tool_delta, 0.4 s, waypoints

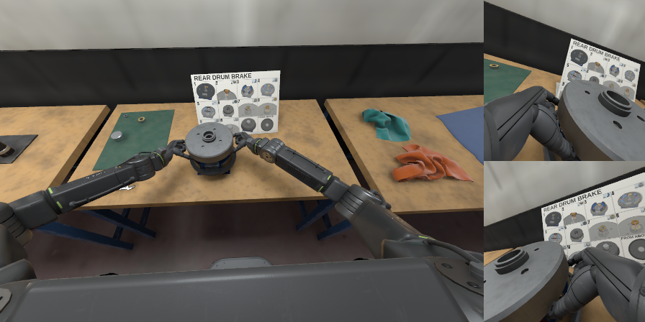R -45 520 455, -85 53 2, 0 -3 100, 50, tips 11 -3 104, 13 84 105, 5 37 63, -8 34 55, -18 32 50. L -208 517 424, 80 52 30, 36 -3 -93, 50, tips 3 2 104, 9 -84 104, 5 -36 61, -8 -34 54, -18 -33 49. Base. Head -3 54. Camera 642, 0 82 58, 100 0 0

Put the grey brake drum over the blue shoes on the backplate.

R496497508500489498498t505500500i507495501m500500500l500500500 L494501510500488501499t509500501i503503501m500500500r500500500l500500500 B500500500
